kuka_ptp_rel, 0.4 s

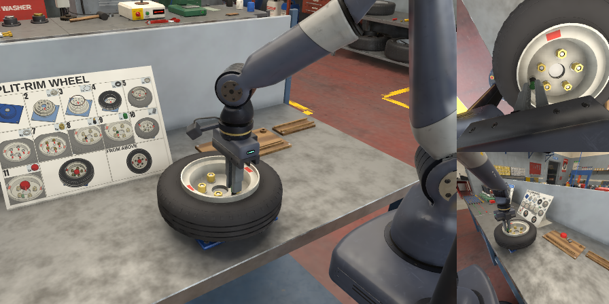R joints -40 28 98 0 54 -47, 366 260 114, 0 0 -100, 100 -5 0, 12. Torso joints 530. Base. Camera -202 661 573, 73 -49 -48, -55 -83 2

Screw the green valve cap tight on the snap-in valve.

PTP_REL {A1 0.20, A2 0.14, A3 -0.19, A4 0.29, A5 0.22, A6 47.87}
GRIP(7.6)
